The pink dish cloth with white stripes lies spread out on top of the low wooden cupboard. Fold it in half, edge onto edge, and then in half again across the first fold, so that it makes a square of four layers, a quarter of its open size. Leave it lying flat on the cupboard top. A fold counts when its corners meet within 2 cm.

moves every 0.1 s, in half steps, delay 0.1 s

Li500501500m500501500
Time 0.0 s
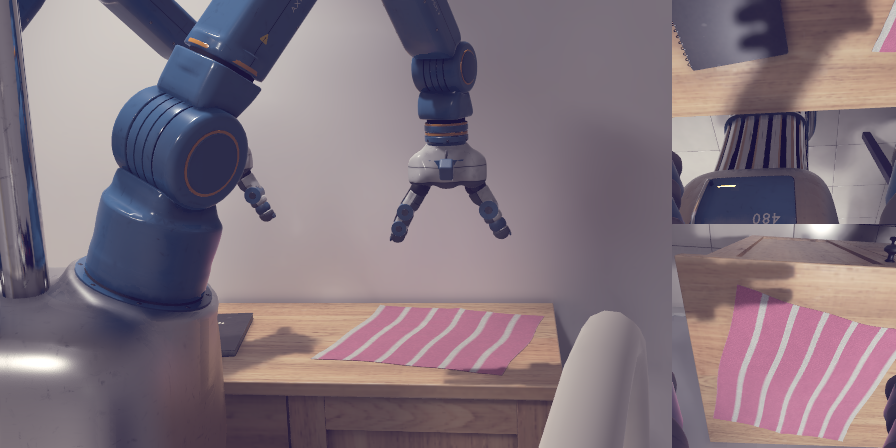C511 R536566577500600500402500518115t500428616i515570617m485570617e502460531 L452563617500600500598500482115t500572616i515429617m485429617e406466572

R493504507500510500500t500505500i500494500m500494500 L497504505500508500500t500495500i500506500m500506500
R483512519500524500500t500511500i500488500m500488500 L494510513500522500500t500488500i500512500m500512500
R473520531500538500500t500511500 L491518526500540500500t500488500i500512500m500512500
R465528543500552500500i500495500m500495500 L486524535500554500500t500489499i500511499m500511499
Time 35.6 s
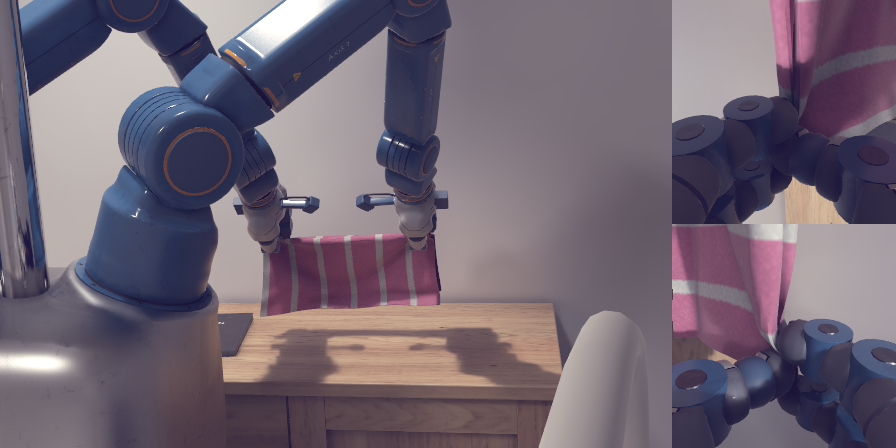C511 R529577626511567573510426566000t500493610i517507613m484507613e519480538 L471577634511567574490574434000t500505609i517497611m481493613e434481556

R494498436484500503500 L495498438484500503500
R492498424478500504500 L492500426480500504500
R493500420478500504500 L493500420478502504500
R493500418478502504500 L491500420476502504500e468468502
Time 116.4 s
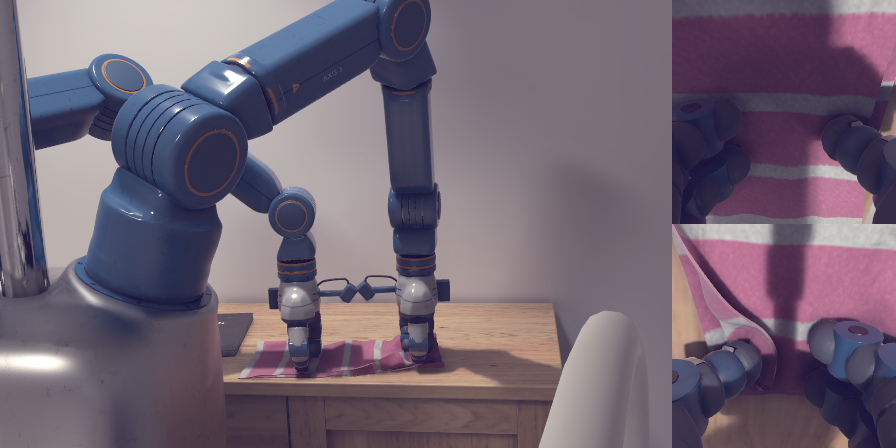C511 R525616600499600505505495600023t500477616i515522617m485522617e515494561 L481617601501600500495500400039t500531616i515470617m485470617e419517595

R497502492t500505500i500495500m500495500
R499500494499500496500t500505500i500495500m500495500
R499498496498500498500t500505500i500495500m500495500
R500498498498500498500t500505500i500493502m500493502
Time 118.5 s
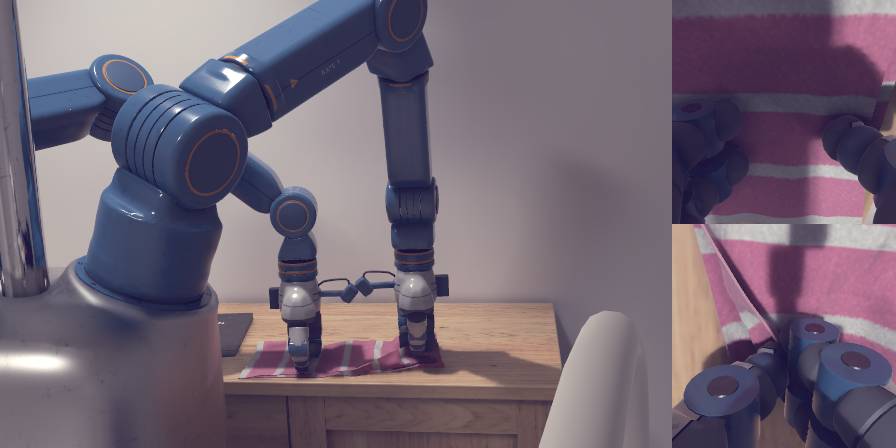C511 R525613598500600504505496600000t500496616i516508619m483507619e514491561 L481617602500600500495500400040t500532616i515470617m484469617e419517595

hold
hold
hold
R500494500498500500500 L497488496t500505500i500496500m501497500
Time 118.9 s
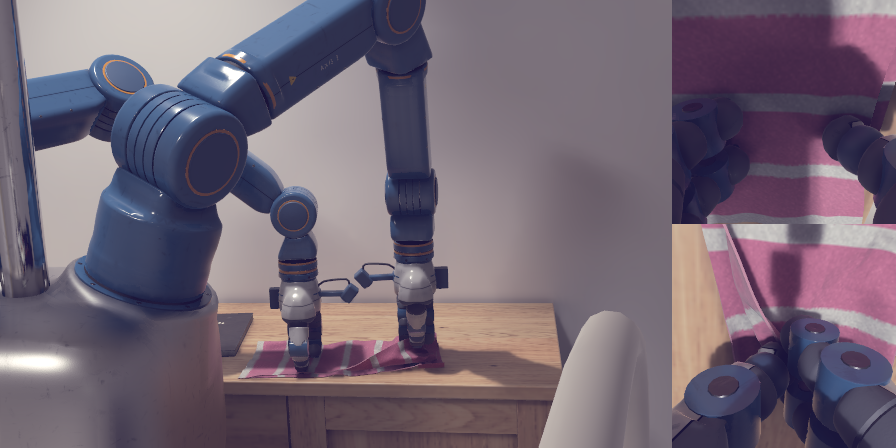C511 R525611598500600504505496600000t500496616i517508619m483507619e513489560 L481617602500600500495500400040t500532616i515470618m484469618e419517594

R500486502496500501500 L495472495t500504500i500498500m501498500
R499476506496502499500 L489456494t500508500i500492500m500493500
R499468508496502499500 L482450491t500510500i500489500m500490500
R500464512496500501500 L473450489t500508500
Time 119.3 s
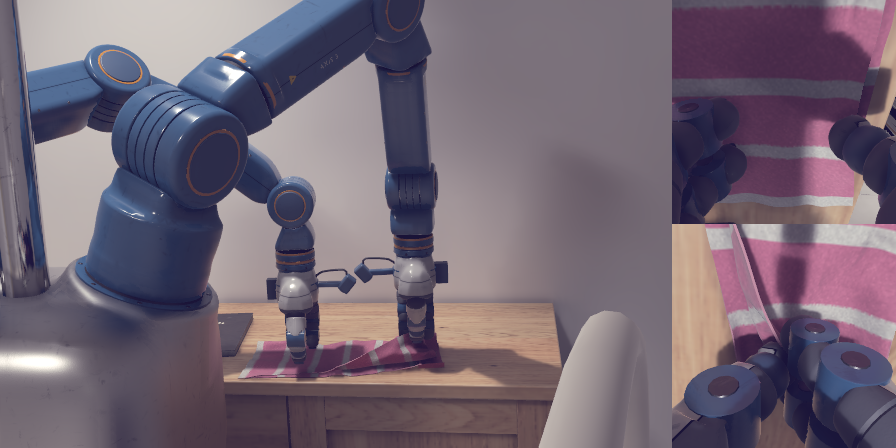C511 R525608598500600501506499600000t500496616i517508619m483507619e512488559 L480612601500600500495500400046t500536616i515467618m485467618e417512595

R499462514 L467454484
R497462517 L464462482
R495464517 L465470484e477458498
R496472513 L471478487
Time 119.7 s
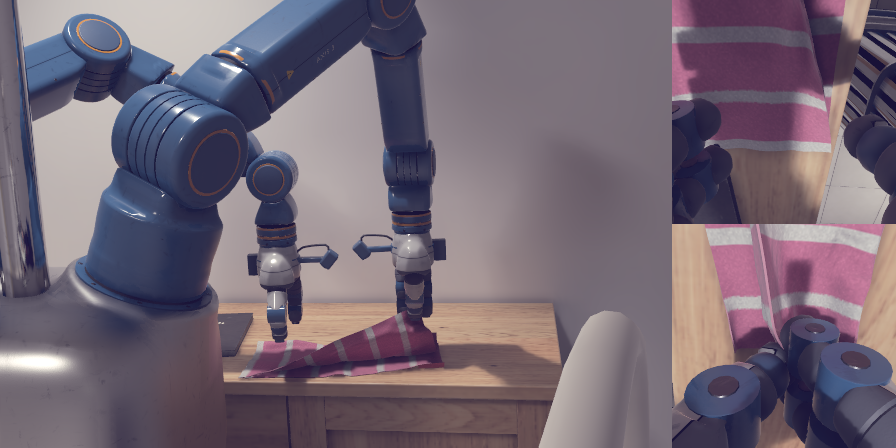C511 R525601601500600500506500600000t500496616i517508619m483507619e511483558 L474603598500600501495501400062t500543616i515459618m485459618e411501596

R498480511 L480486489
R499490506 L489494494
hold
hold
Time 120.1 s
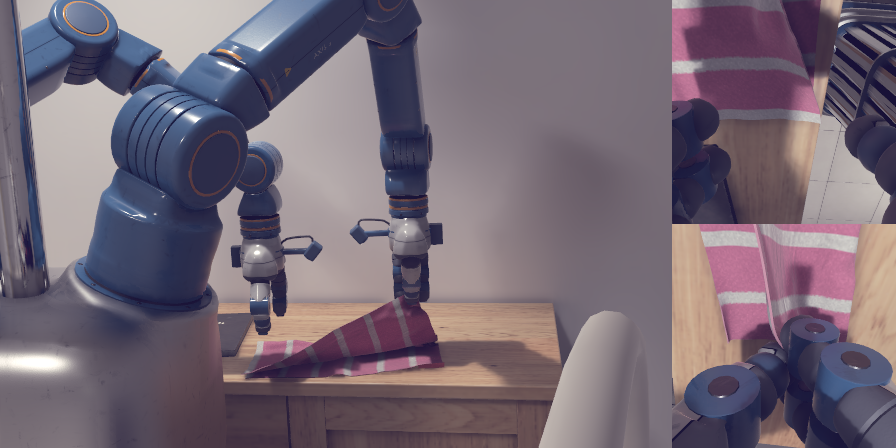C511 R524596604500600500506500600000t500496616i517508619m483507619e509481557 L468599595500600501495501400063t500544616i515458618m485458618e408496596

hold
hold
R500498500 L499500496508500501500t500496500i500504500m500504500
R498496502 L499504492518500499500t500497499i500503499m500503499
R499494508 L501508486528500499500t500489497i500509498m500509498
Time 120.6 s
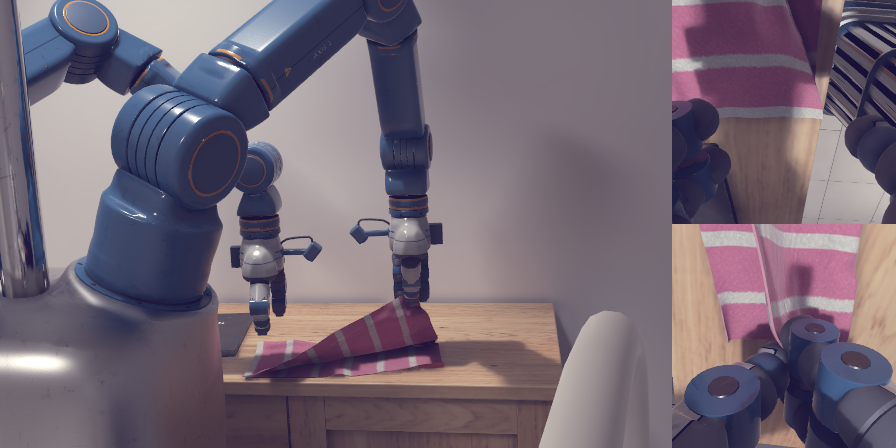C511 R524596604500600500506500600000t500496616i517508619m483507619e509481557 L468599595500600503495503400063t500543616i515458618m485458618e409495595

R500492512502500500500 L501516484536500497500t500496500i500504500m500504500
R499492516 L499522486538500497500t500496500i500504500m500504500
R497492519 L500526488536500499500t500491499i500508499m500508499
R495494519 L501532492535500500500t500499500i500501500m500501500
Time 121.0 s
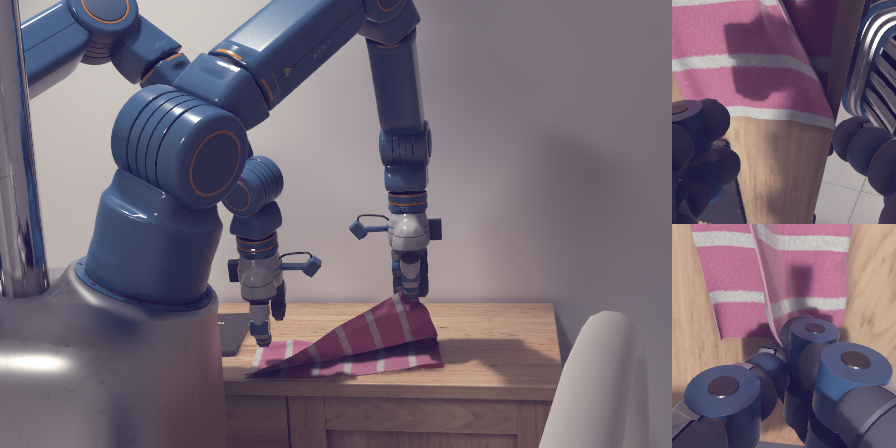C511 R524594606500600500506500600000t500496616i517508619m483507619e509481558 L468602593501597524495524403050t500537615i515463617m485464617e420489583

R497494519 L501536494530500498500t500501500m500499500
R499496518 L501530496522498498500t500504501
R498496513 L499520496516498499500
R497498507 L500510498508500499500
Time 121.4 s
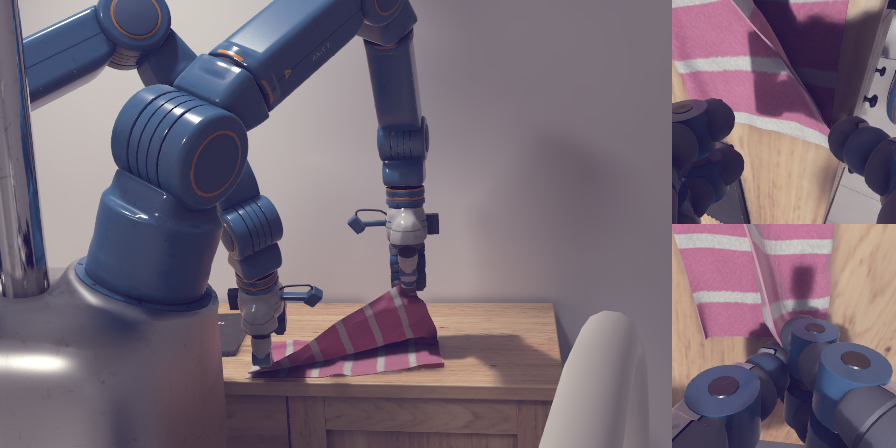C511 R523593610500600500506500600000t500496616i517508619m483507619e508483560 L468609591502589546495546411046t500535615i515466617m485466617e432493572

hold
hold
hold
hold
L500500500
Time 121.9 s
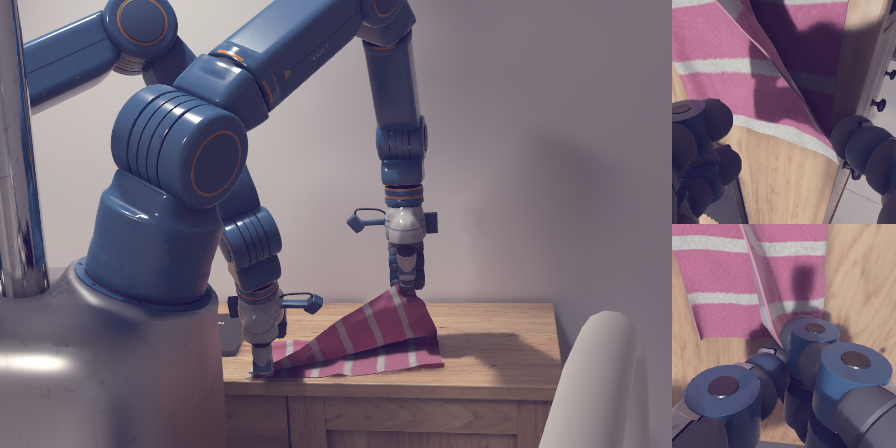C511 R523593612500600500506500600000t500496616i517508619m483507619e508483560 L469611591503586551495551414049t500537616i515465617m485465617e434495570

L509504502
L516508507t500498500i500502500m500502500
L517508513t500497499
L511504518t500498500
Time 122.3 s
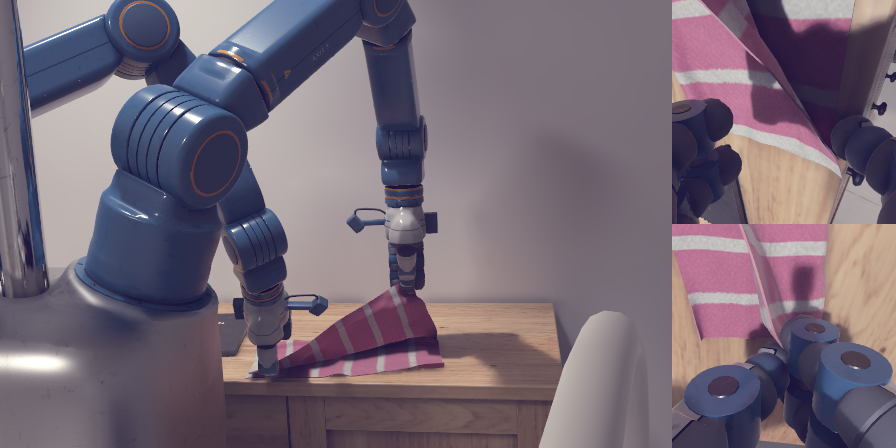C511 R523593612500600500506500600000t500496616i517508619m483507619e508483560 L471612592502586550495551414048t500536616i515465617m485465617e434496571

R500498500 L506502521t500497499
L502500520t500491498i500507499m500507499
L499500518t500496500i500504500m500504500
L499498514i500504501m500504501
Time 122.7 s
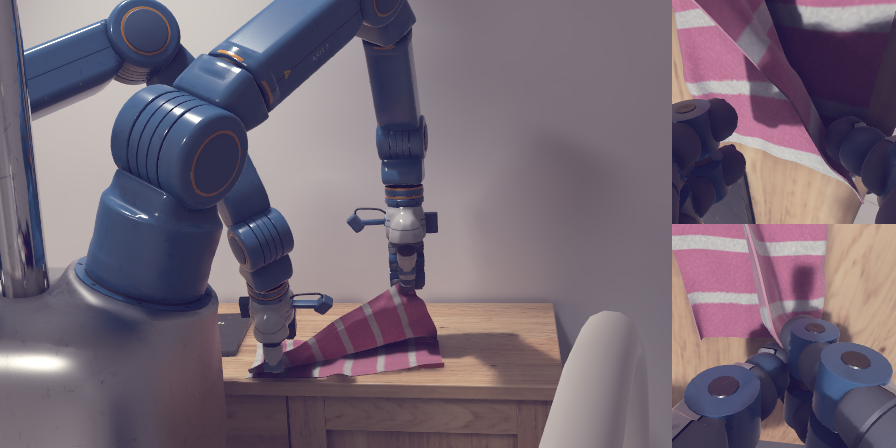C511 R523593612500600500506500600000t500496616i517508619m483507619e508483560 L472613596502586550496550414043t500533615i515467617m485467617e434498573

L499498508t500498500i500503500m500503500
Lt500490496i500509497m500509497
Lt500499500i500502500m500502500
Lt500495499i500505499m500505499
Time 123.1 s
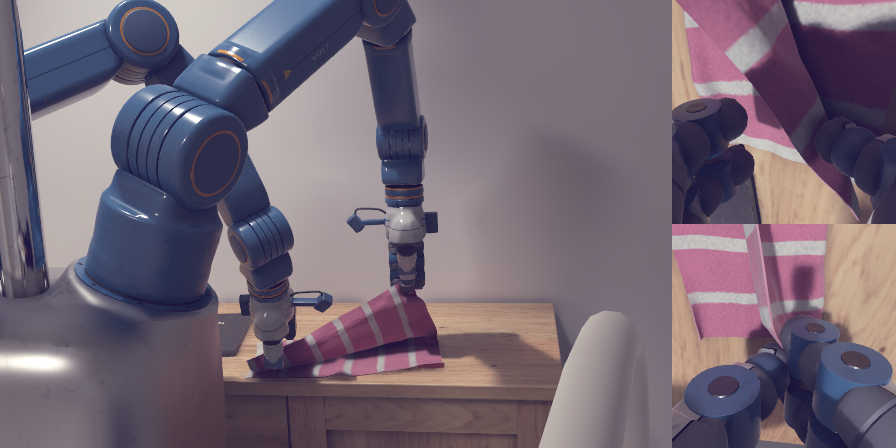C511 R523593612500600500506500600000t500496616i517508619m483507619e508483560 L472612598502586550495551414029t500526614i515474616m485474616e433498574

L500500500t500503502i500498501m500498501
Lt500498500i500502500m500502500
Lt500503502i500498501m500498501
hold
L500498500
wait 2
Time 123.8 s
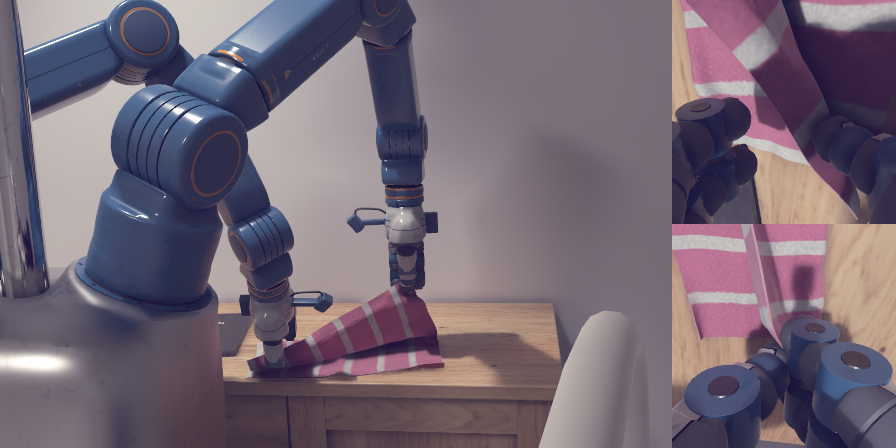C511 R523593612500600500506500600000t500496616i517508619m483507619e508483560 L472613598503586551495551414031t500527616i515474617m485474617e433498574

hold
hold
hold
L500502498490502500500t500498500i500501500m500501500
L500504498482502499500t500498499
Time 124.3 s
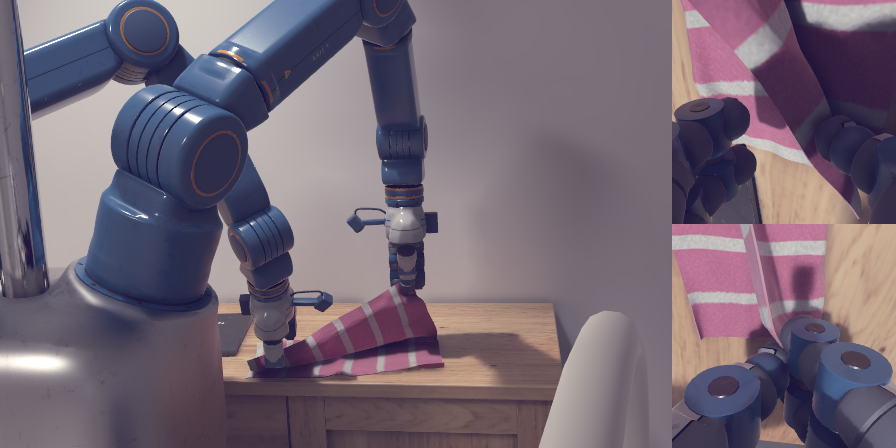C511 R523593612500600500506500600000t500496616i517508619m483507619e508483560 L472612598503587550495550413032t500528616i515473617m485473617e433498574

L500504502478500500500t500495498i500503499m500503499
L500504502478500502500t500495500i500504500m500504500
L500504500478500502500i500504500m500504500
L498504498478500500500t500497501i500506501m500506501
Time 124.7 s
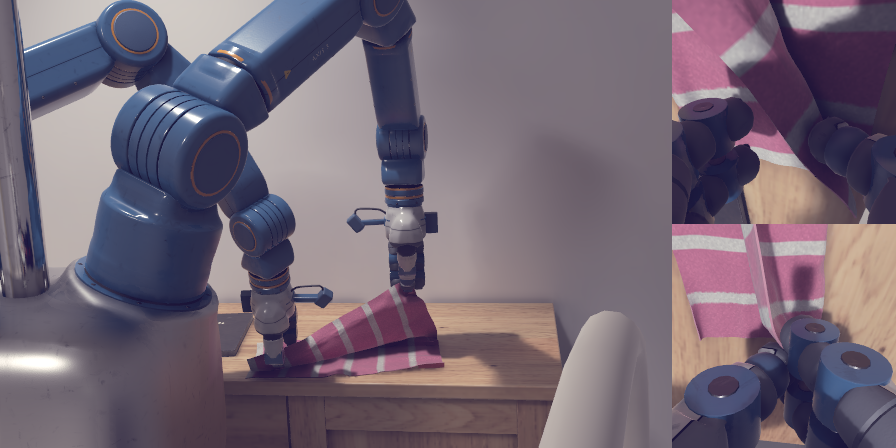C511 R523593612500600500506500600000t500496616i517508619m483507619e508483560 L472613598502594535494535406025t500524615i515476617m485476617e428498581

L498502500478500500500t500496500i500504500m500504500
L500500500480500502500t500495500i500505500m500505500
L500502498486500501500t500495500i500506500m500506500
L499500494490500500500t500495500
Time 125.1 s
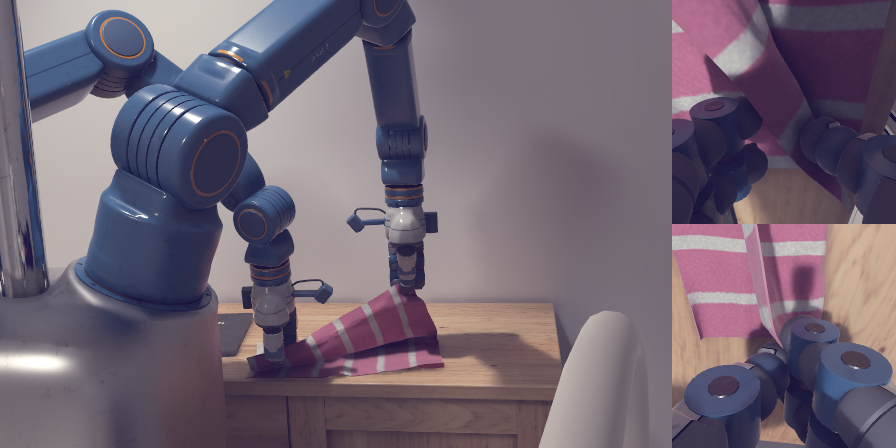C511 R523593612500600500506500600000t500496616i517508619m483507619e508483560 L472614599502598520494520402017t500520616i515480617m485480617e421502588

Lt500495500i500505500m500505500
Lt500495500i500507502m500507502
Lt500495500i500507502m500507502
Lt500495500i500508501m500508501
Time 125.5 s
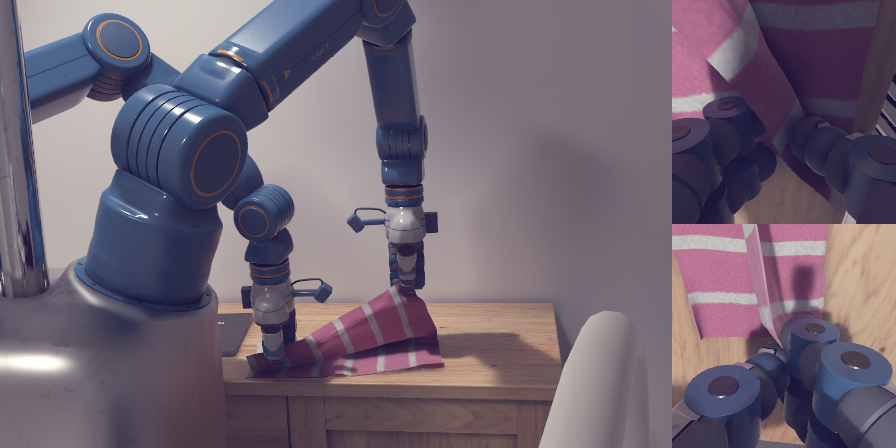C511 R523593612500600500506500600000t500496616i517508619m483507619e508483560 L472614598502599517494517402008t500515616i515485619m485485618e419503590

Lt500495500i500508499m500508499
L500500500t500495500
Lt500494500i500505498m500505498
Lt500494500
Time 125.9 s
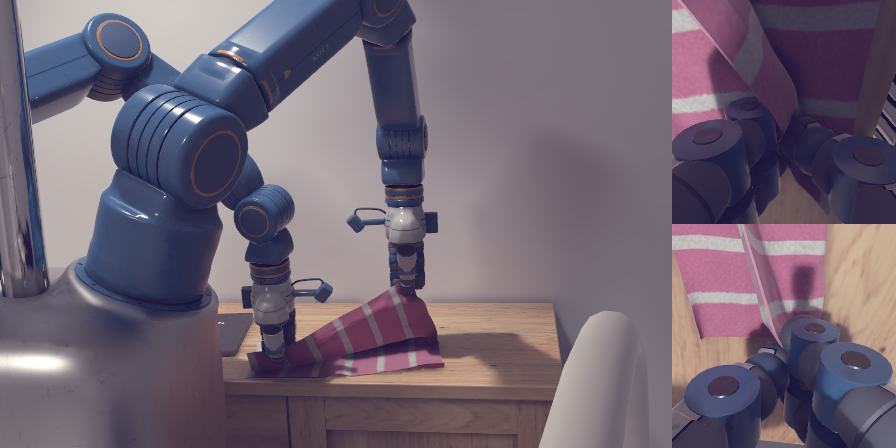C511 R523593612500600500506500600000t500496616i517508619m483507619e508483560 L472614598502599517494517402000t500510616i515492620m485492620e419503590

hold
Lt500498498
Lt500497498i500501500m501501500
Lt500492495i500504498m501504498
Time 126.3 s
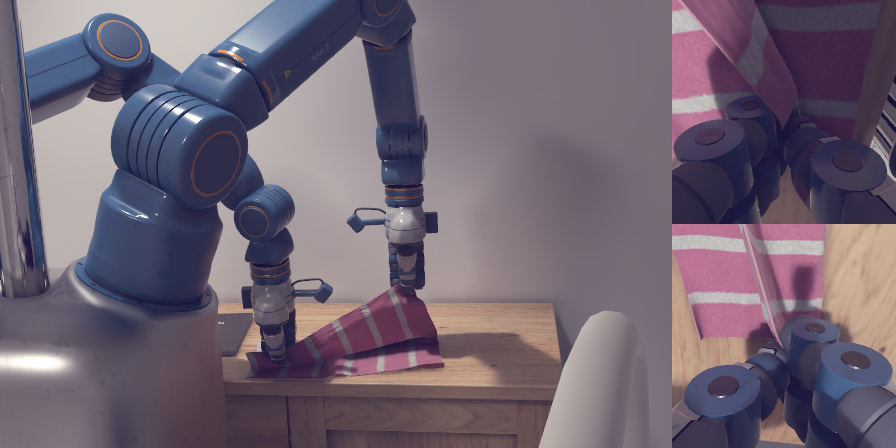C511 R523593612500600500506500600000t500496616i517508619m483507619e508483560 L472614598502599517494517402000t500507618i515491620m484491620e419503590

Lt500488493i500507497m501507497
L500496500t500487492i500509496m501508496
L498484502496500503500
R500500502 L499472508494500503500
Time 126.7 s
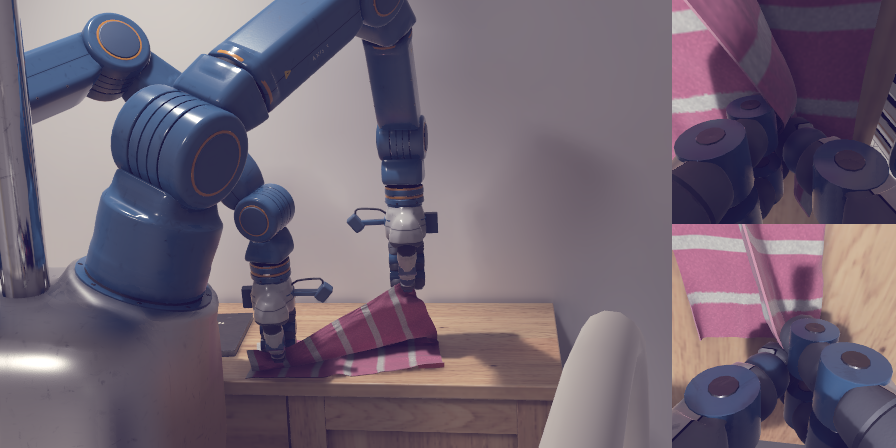C511 R523593612500600500506500600000t500496616i517508619m483507619e508483560 L472613598501599516494516402000t500506617i516491620m483493619e419502590

R501498506 L499460516492498501500
R502498510 L498452521490498502500
R504496511 L497452529490500500500
R505496513 L498456535492500499500
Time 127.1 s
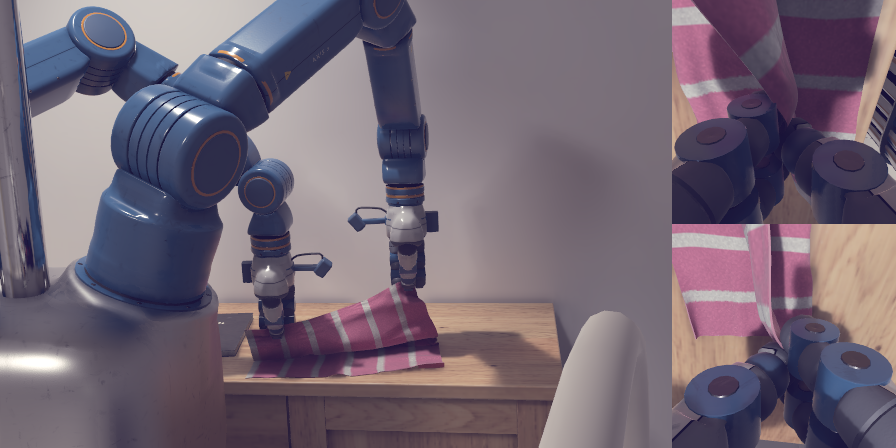C511 R523593614500600500506500600000t500496616i517508619m483507619e508483560 L472604602500599510495510401000t500505616i517491620m482493619e414500594

R505496515 L499462537492500501500
R506496519 L499470539492500501500
R504496520 L500476545494500499500
R502496520 L500480547494500501500
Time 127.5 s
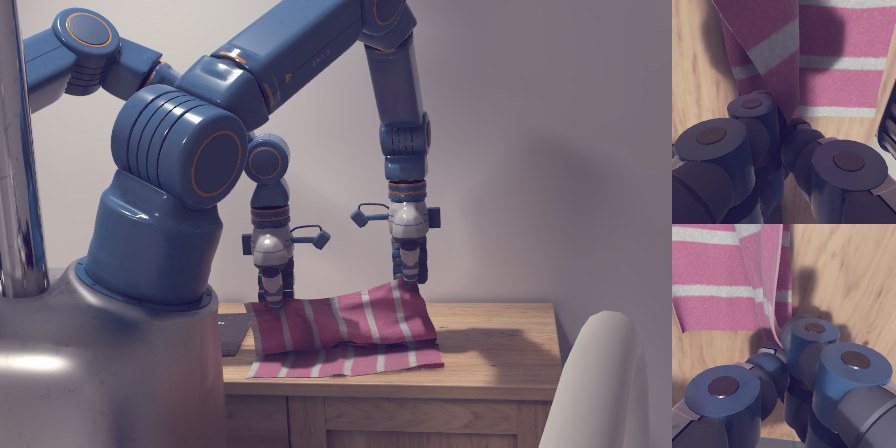C511 R525592617500600500506500600000t500496616i517508619m483507619e508485562 L471597611500600504495504400000t500505616i517491620m482493619e408500597

R504498520500500498500 L500484545496500501500e497514507
R503498518 L501488540496500501500e498510502
R503498514 L500494531
R502498510 L500498520
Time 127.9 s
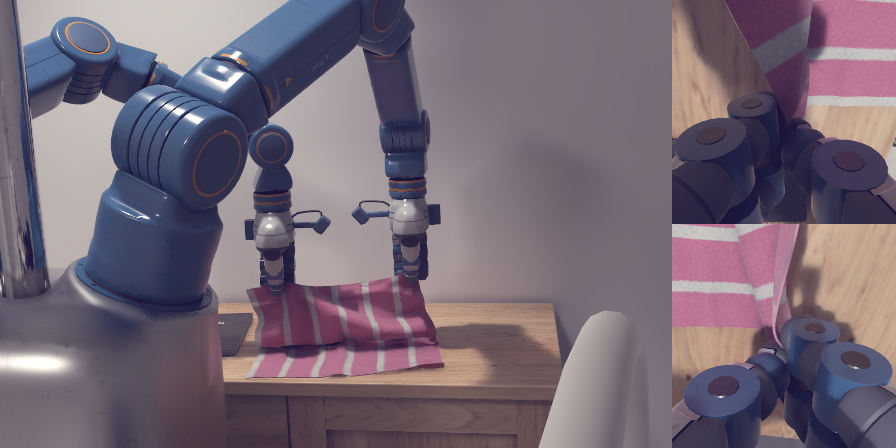C511 R525591622501600500506500600000t500496616i517508619m483507619e507487564 L472593620499600500495500400000t500505616i517491620m482493619e406503599

hold
R500498500 L500498502
hold
hold
hold
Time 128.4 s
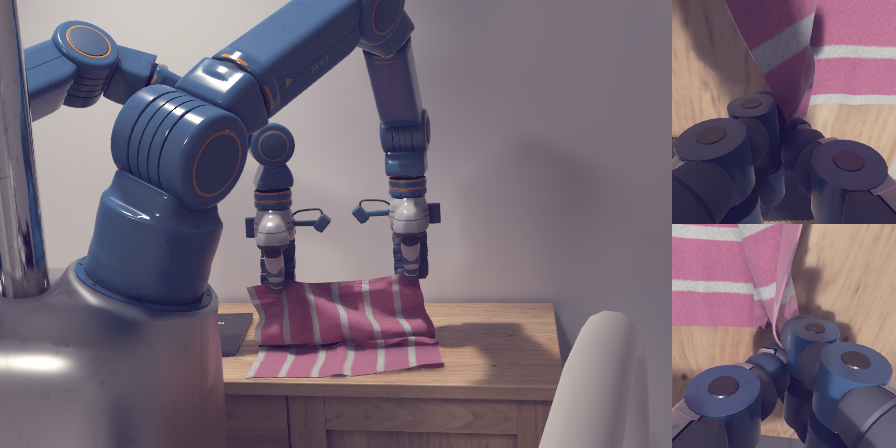C511 R525591623501600500506500600000t500496616i517508619m483507619e507488565 L472593622499600500495500400000t500505616i517491620m482493619e406504599

hold
R501496518 L499494516500500498500
R501494538 L501490536
R500496557500500502500 L502492555
R502498567 L504496564
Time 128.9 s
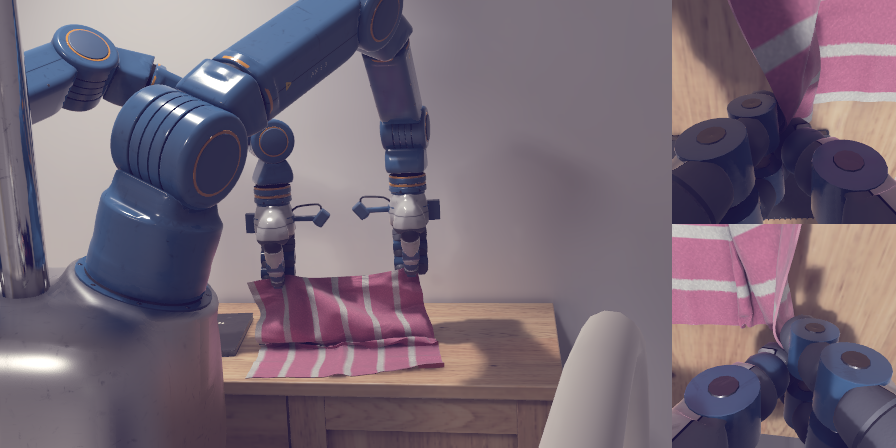C511 R526591628500600500506500600000t500496616i517508619m483507619e507490567 L472592628500600500495500400000t500505616i517491620m482493619e406506600

R504506568 L502506567502500498500
R504516564 L501516561503500495500
R504528554 L502528553503500495500
R504536544500498500500 L504534544506500497500
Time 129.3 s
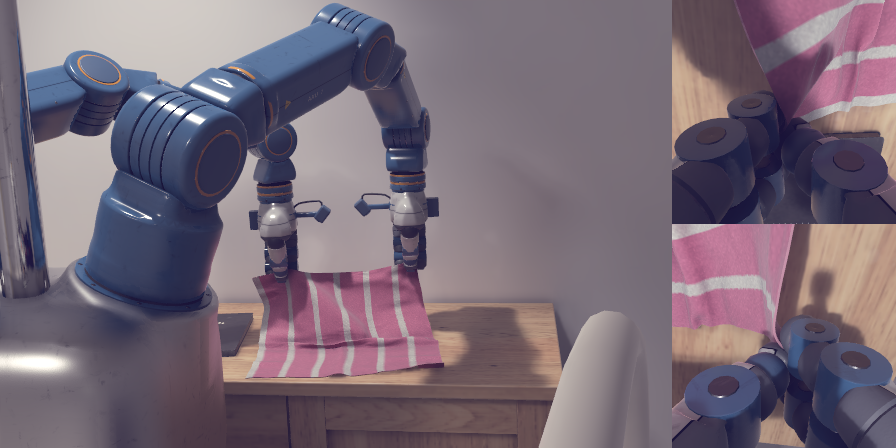C511 R526593643500600500506500600000t500496616i517508619m483507619e504503576 L472594642502600501495501400000t500505616i517491620m482493619e409515601

R504534532 L503532530
R504524522 L501522518504500497500
R502512510 L499512508
hold
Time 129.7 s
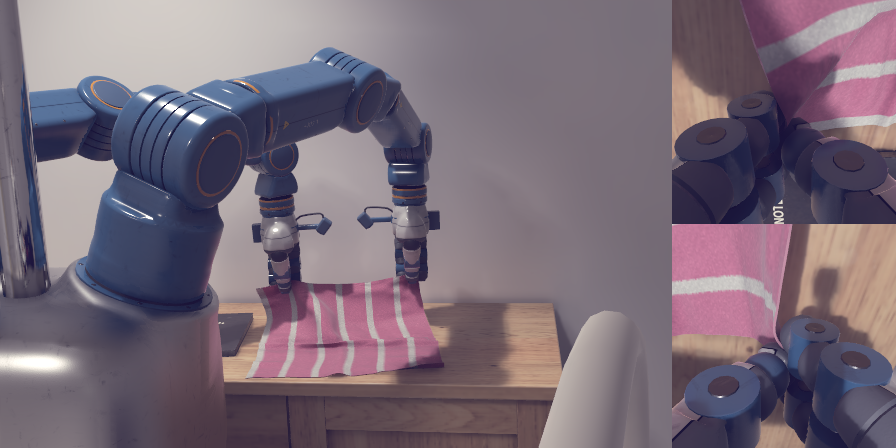C511 R527600649499600500505500600000t500496616i517508619m483507619e501517582 L472601648504600503495504400000t500505616i517491620m482493619e412524600

hold
R500498500
L500498500
hold
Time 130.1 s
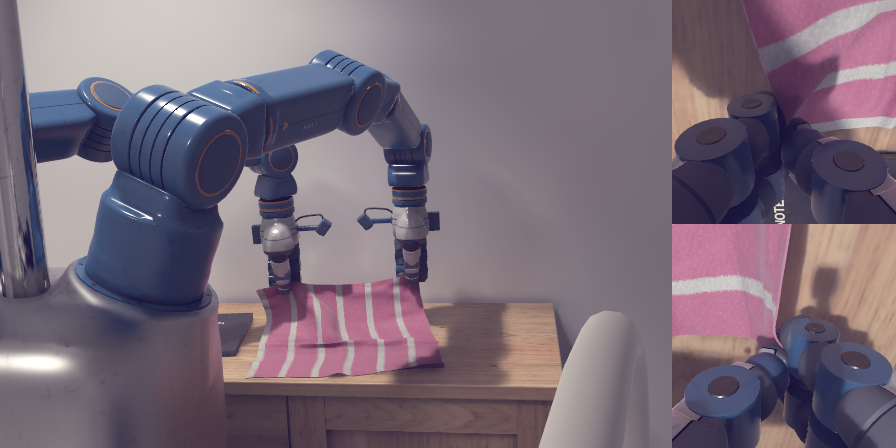C511 R527600649500600500505500600000t500496616i517508619m483507619e501518582 L473601648504600504495504400000t500505616i517491620m482493619e412525600

hold
hold
R510512512507502495500 L510510508505500495500
R519524527515502491500 L520520519513500492500
R522530529517500491500 L522528522514500489500
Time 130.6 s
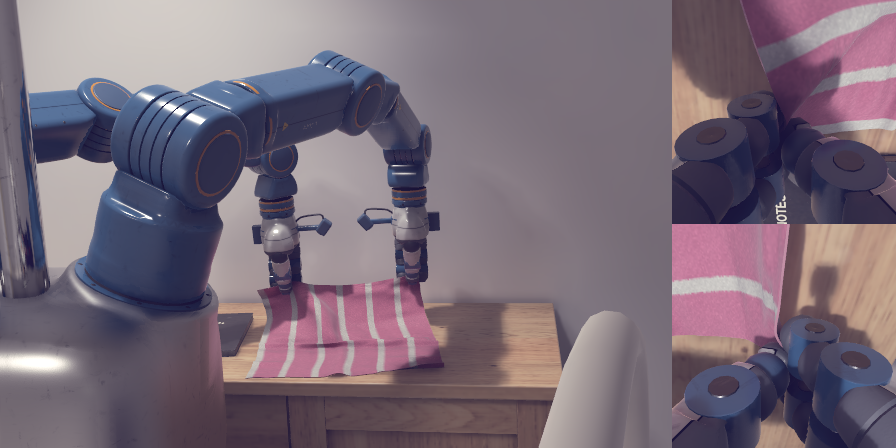C511 R528601651501600502505498600000t500496616i517508619m483507619e501519582 L473602649506600505495506400000t500505616i517491620m482493619e412525600

R522532529519500490500 L520528523514500489500
R519534527519500490500 L516530519514500489500
R514532522517500491500 L513530516514500489500
R508520513511500494500 L508520511509500492500
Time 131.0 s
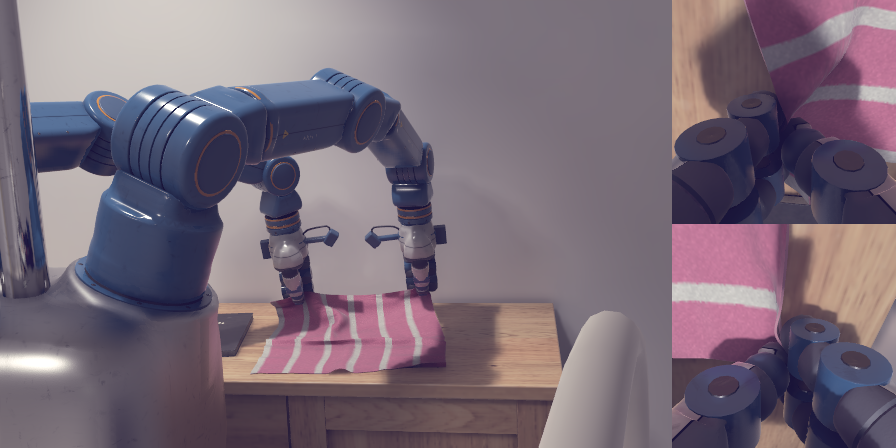C511 R532607656507599514505486599000t500496616i517508619m483507619e500525583 L477607653512598515495515401000t500505616i517491620m482493619e413530599

R503506504
hold
hold
hold
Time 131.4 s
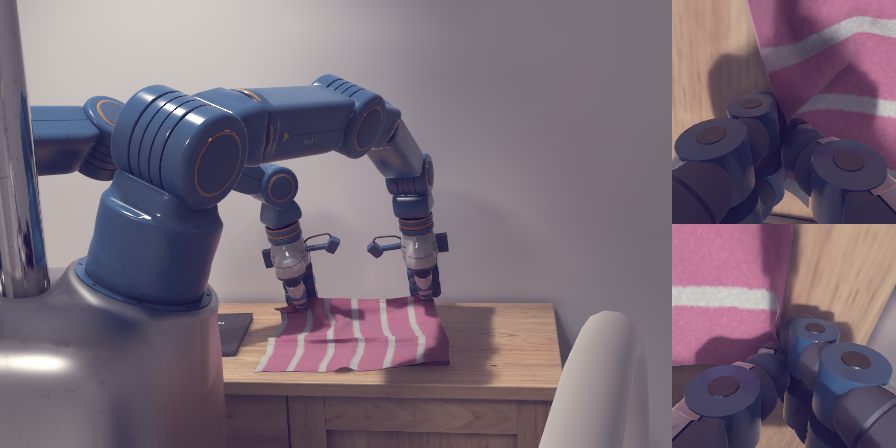C511 R534611659510597520504480598000t500496616i517508619m483507619e500527583 L479611655517597520496520402000t500505616i517491620m482493619e413531599

hold
R500500502t500509494i499493497m502494497 L500500500
Rt500505496i499495498m502496498 Lt500494496i498506497m503504498
R501500504502500498500t500495499i499502499m502503499 L500500502502500498500t500504499i498499498m503497499
R501498506504500497500t500492501i498503500m502504501 L499498506504500497500t500507501i498497501m503495501
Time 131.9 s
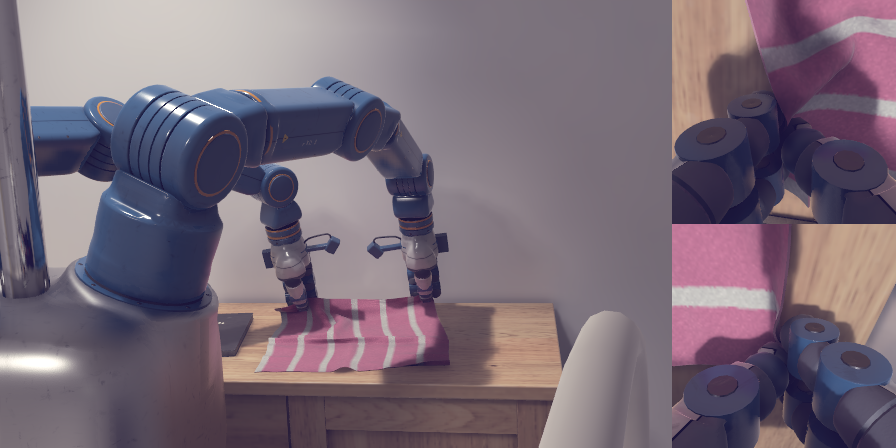C511 R534611659511597520504480598000t500496616i517508619m483507619e500527583 L479611655517597520496521402000t500505616i517491620m482493619e413532599

R499498506506500497500t500489500i498507498m502508498 L499498506t500512500i498493497m503492498
R501498506t500491500i498507501m503509501 L501500506t500507500i498492500m502492501
R501498506502500500500t500490500i499510500m501510500 L501500506502500498500t500509499i499491497m501492499
R499500506t500497500i500503499m500503499 L499498506504500497500t500502500i500495499m500497500
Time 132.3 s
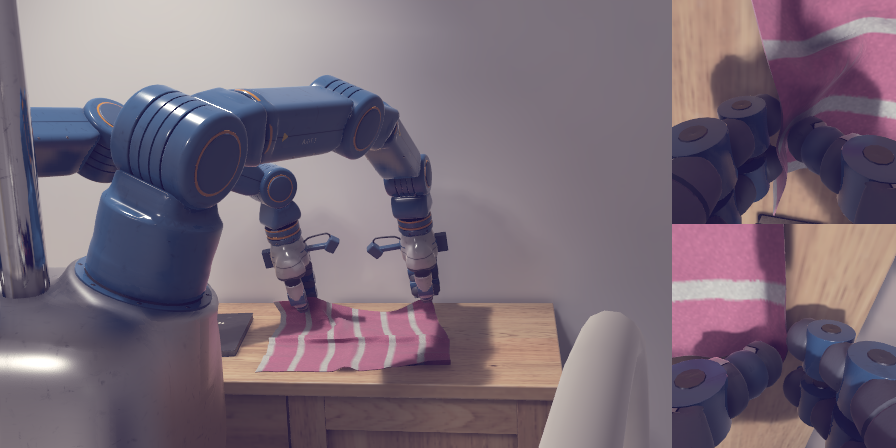C511 R534611661512597523504477597003t500486616i515512618m485512618e500527583 L479611657518596521496522402003t500514616i515489618m485488618e413532599

R499500504502500500500t500494500i500506499m500506499 L499498506t500506500i500493499m500494499
R499498504504500499500t500490500i500510499m500510499 L500500502t500510500i500489500m500490499
Rt500489500i500512500m500512500 L500500500t500511499i500488500m500488499
Lt500509500
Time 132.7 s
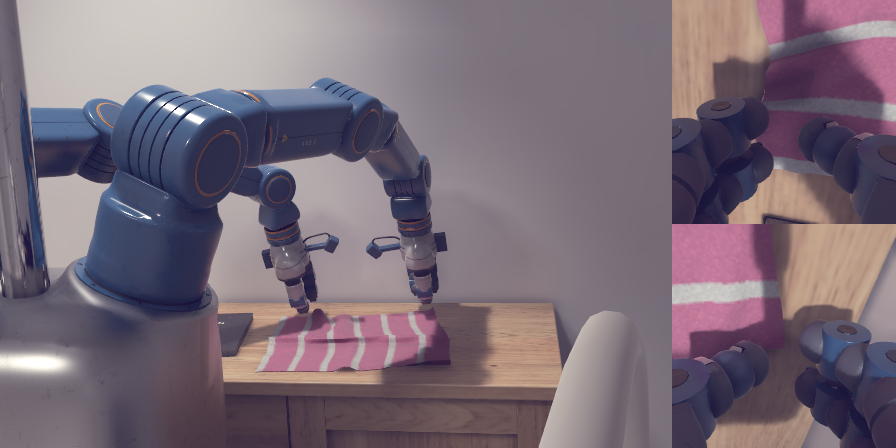C511 R534611662513596524504475597017t500479616i515519617m485519617e500528583 L479611658519596522497523403017t500521616i515481617m485481617e413532599

Rm500506500
hold
R501498496t500498500i500503500m500502500 L500496498t500503500i500497500m500497501
R498490480494500503500t500493500i500507500m500507500 L497490484495500507500t500508500i500492500m500492501
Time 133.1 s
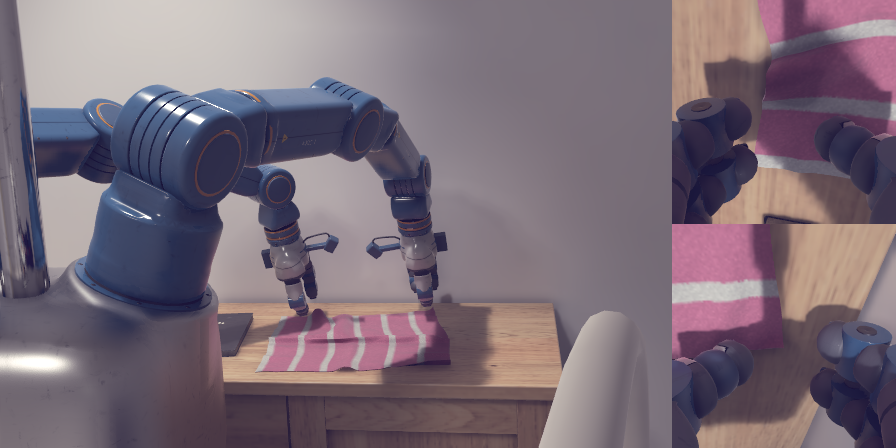C511 R534611662513596524504475597031t500472616i515526618m485526617e500528583 L479611658519596522497523403031t500528616i515474617m485474617e413532599

R496482458487498508500t500488500i500512500m500512500 L492482467491498516500t500512500i500488501m500488501
R494480436481498516500 L489480449486498523500i500489500m500489500
R491484420475498519500 L486482437480498526500
R490492414480500512500e533450470 L485490432481500518500
